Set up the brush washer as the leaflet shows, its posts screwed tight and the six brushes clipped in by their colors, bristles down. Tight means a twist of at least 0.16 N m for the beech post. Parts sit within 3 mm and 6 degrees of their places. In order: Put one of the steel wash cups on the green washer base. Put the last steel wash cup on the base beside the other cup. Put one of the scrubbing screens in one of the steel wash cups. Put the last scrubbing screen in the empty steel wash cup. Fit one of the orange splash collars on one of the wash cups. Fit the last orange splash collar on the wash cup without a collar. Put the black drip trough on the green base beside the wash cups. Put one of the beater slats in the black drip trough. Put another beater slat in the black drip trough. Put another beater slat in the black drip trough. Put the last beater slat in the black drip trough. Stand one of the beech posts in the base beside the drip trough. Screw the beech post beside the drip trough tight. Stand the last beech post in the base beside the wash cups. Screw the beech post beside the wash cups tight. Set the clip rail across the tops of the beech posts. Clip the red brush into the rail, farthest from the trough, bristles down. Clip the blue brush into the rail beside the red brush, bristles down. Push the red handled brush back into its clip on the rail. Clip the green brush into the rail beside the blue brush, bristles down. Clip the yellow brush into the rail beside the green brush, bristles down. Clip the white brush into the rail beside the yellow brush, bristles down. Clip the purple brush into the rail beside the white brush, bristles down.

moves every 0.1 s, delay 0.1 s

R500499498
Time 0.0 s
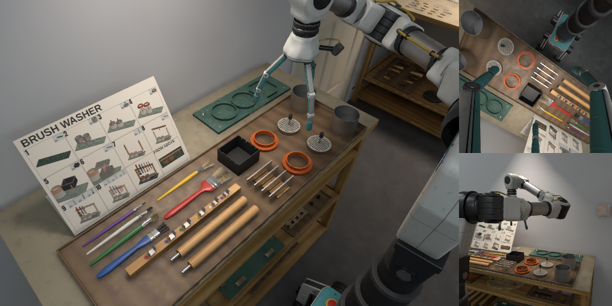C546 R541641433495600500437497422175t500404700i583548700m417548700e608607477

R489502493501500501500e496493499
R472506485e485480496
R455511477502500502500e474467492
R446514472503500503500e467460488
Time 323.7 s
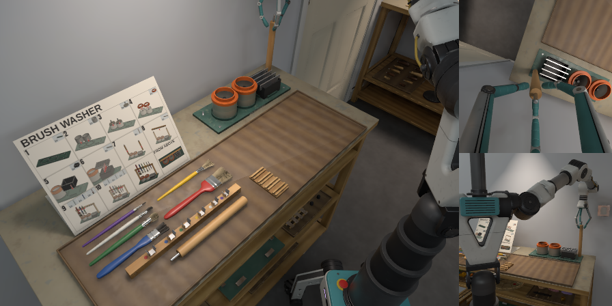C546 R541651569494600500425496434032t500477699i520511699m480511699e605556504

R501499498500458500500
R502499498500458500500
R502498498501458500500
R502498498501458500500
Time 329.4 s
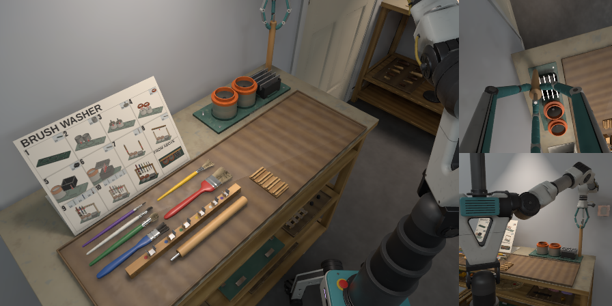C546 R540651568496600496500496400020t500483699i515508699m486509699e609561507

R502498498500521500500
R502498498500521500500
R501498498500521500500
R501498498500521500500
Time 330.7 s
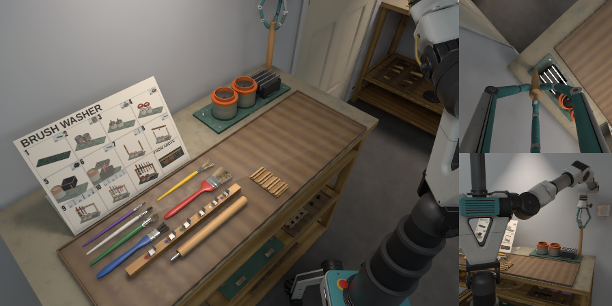C546 R540651569495600498458496409020t500484699i514508699m486509699e608559506

R501498498500546500500
R501498498500549500500
R502498498500550500500
R502498498500550500500
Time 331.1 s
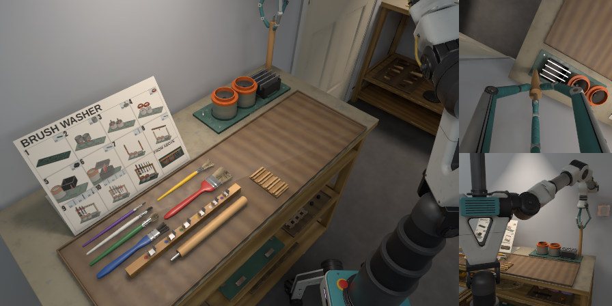C546 R541651569494600500423496436020t500483699i514508699m486508699e606557504

R502498498500551500500
R502498498499551500500
R502498498499551500500
R501498498500550500500
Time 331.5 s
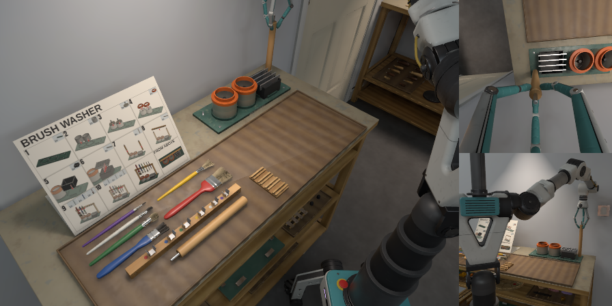C546 R542651570496600503401496486020t500483699i514508699m486508699e603554502

R501498498500550500500
R501498498500550500500
R501498498500550500500
R502498498500550500500
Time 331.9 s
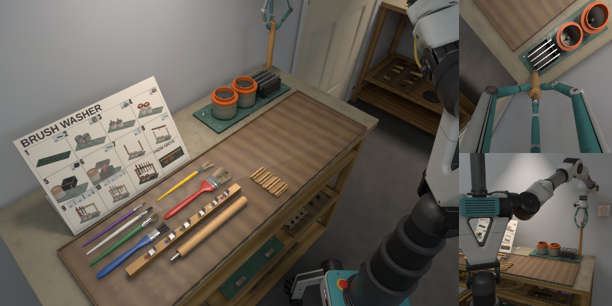C546 R543651570498600504409496541020t500483699i514508699m486508699e599552499

R502498498500542500500
R501498498500528501500
hold
hold
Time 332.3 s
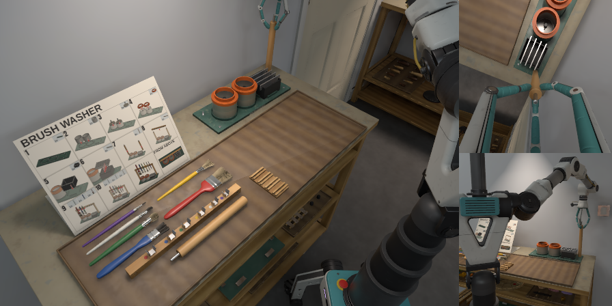C546 R544651569500600505438497579020t500483699i514508699m486508699e596551497

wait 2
R502498498t500507498i490494497m510495497
Rt500502499i497498499m503498499
Rt500499500i501500500m499500500
Rt500499500i501501500m499500500
Rt500498500i501501500m499501500
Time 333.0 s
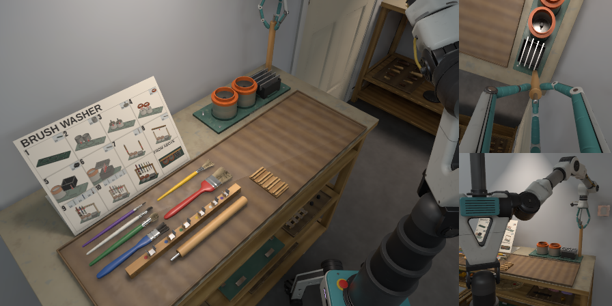C546 R544651569500600505441496581023t500482699i516509699m484509699e596550497

Rt500498500i502501500m498501500
Rt500497500i502501500m497502500
Ri503502500m497502500
Rt500498500
hold
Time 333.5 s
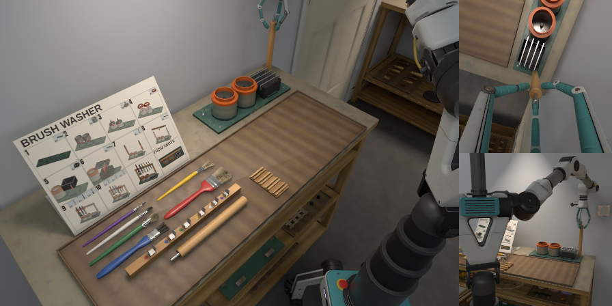C546 R544651569500600504441496581031t500478699i519511699m481511700e596550497

Rm499500500
hold
Rt500499501
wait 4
R501499498500493500500
R501499498500481500500
R501499498500469500500
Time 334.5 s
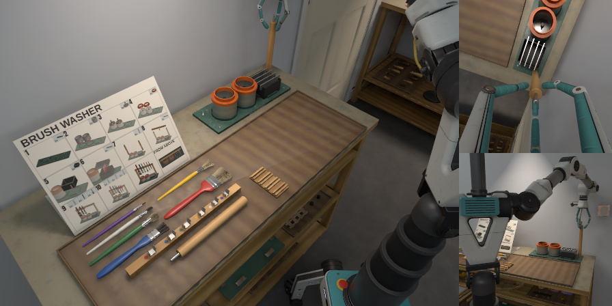C546 R544651569500600504439496579033t500477700i519512699m480511700e596550497

R501498499501462500500
R501498499501459500500
R501498499501458500500
R501498498500458500500
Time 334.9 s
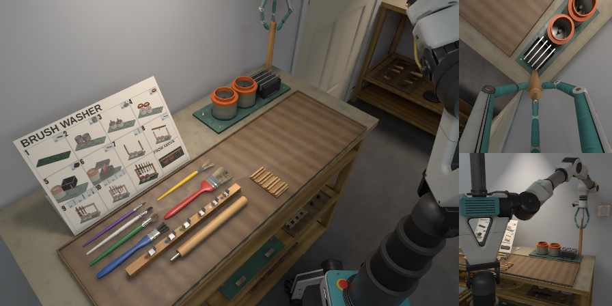C546 R543651570498600504413496548033t500477700i519512699m480511700e599552499

R501498498500458500500
R501498498500458500500
R501498498500458500500
R501498498501458500500
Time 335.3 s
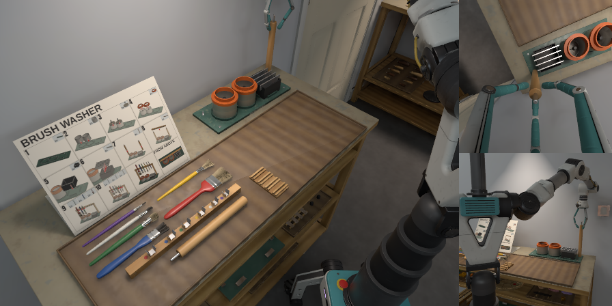C546 R542651570496600503400496504033t500477700i519512699m480511700e602554501

R502499497500458500500
R502499497500458500500
R502498498500459500500
R502499498501459500500
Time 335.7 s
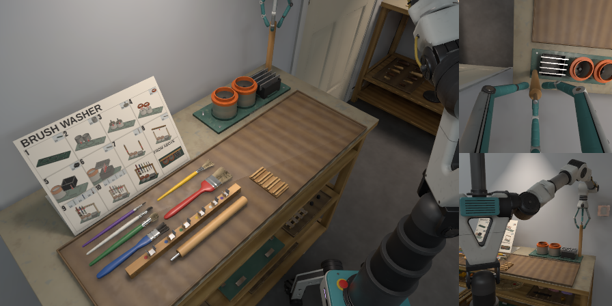C546 R541651570495600501409496458033t500477700i519512699m480511700e604556503

R501498499501458500500
R501498498500458500500
R501498498500458500500
R501499498500458500500
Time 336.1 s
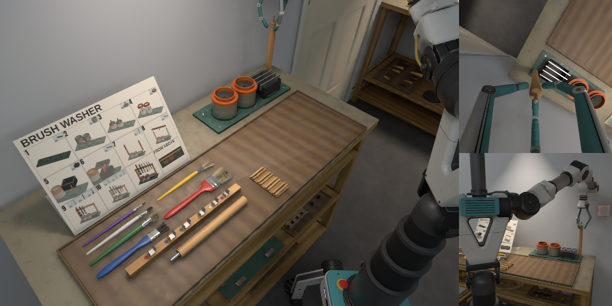C546 R541651569495600499437496422033t500477700i519512699m480511700e606558505

R502498498501458501500
R502498498500458501500
R502498498500458500500
R502498498500458500500
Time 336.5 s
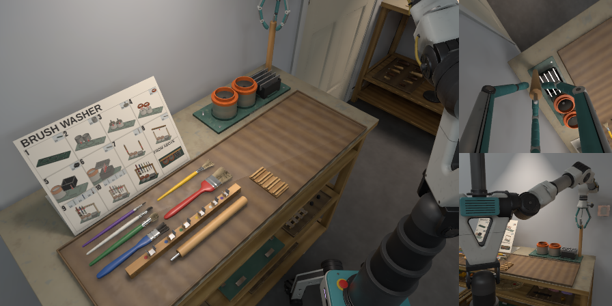C546 R540651568495600497479496402033t500477700i519512699m480511700e608560506

R501499497501458500500
R502499497501459500500
R502498497501459500500
R502498497500458500500
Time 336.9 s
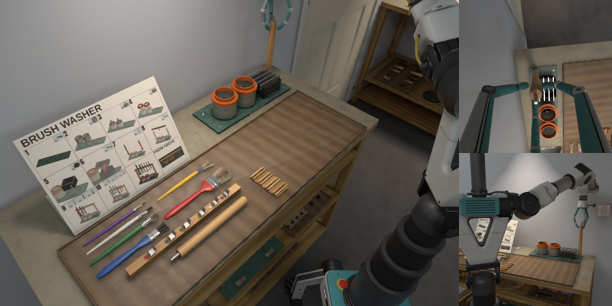C546 R541651567497600496525497403033t500477700i519512699m480511700e610562508

R501498498500465500500
R502499498500477500500
hold
hold
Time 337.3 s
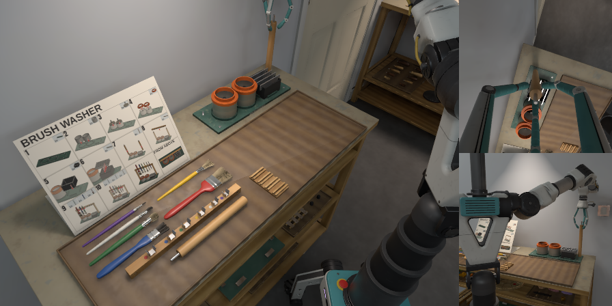C546 R541651567499600495557496418033t500477700i519512699m480511700e611564509

hold
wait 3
Rt500506500i496497500m505498500
hold
Rt500506500i496497500m505498500
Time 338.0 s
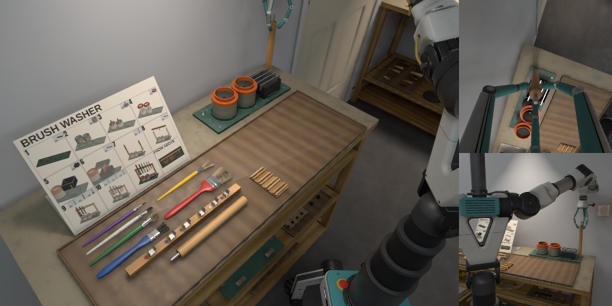C546 R541651566499600495559496419028t500480700i518510699m482510700e611564509

Rt500506500i496498500m504497500
Rt500501500i495498500m505497500
Rt500505498i495497498m505497498
Rt500509496i490494496m510494496
Rt500513495i486492494m514491494
hold
R502498498
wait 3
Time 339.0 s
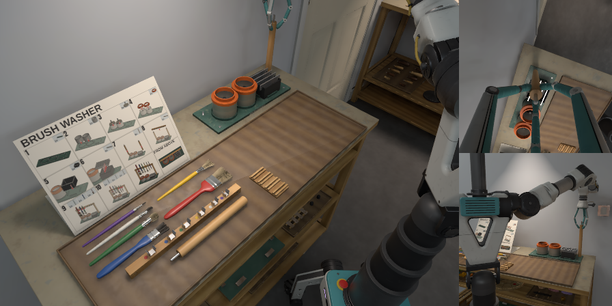C546 R541652567499600495559496419020t500484699i514508699m486509700e611564509

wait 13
R502498498500509500500
R502498498500525500500
R502498498500540500500
R502498498500549500500
R502498498500553500500
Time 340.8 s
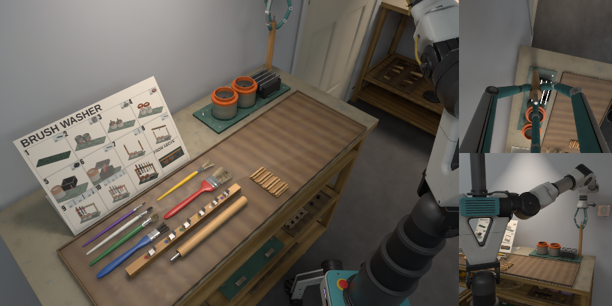C546 R541652567498600495541496409020t500484699i514508699m486509700e610563508

R501498497500554500500
R501498497500554500500
R502498497500554500500
R502498497500554500500
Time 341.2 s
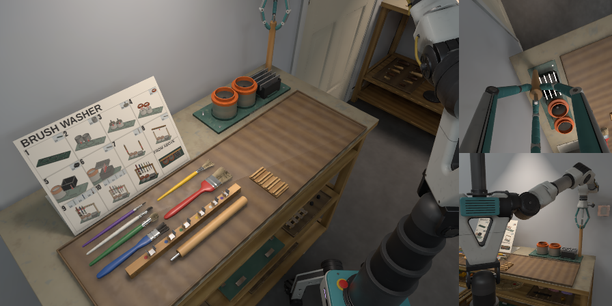C546 R540652568496600497484496401020t500484699i515508699m486509700e609561507

R502498498500554500500
R502498497500554500500i484495495m511489495
R502498497500555500500i483497494m509487495
R501498498500555500500i482500495m508484495
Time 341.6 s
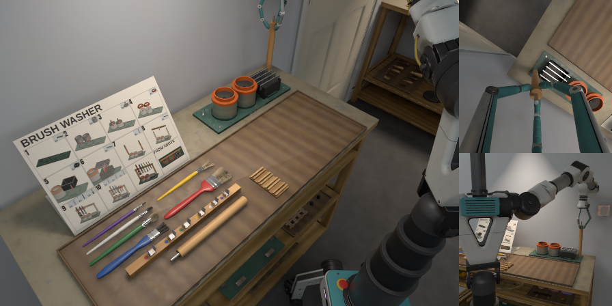C546 R541652569495600499431496427020t500484699i516504699m489513699e607558505

R501498498500555500500i482503496m507481495
R500498498500554501500i481505496
R501498499500554501500m507480495
R502498499500554501500i484505496
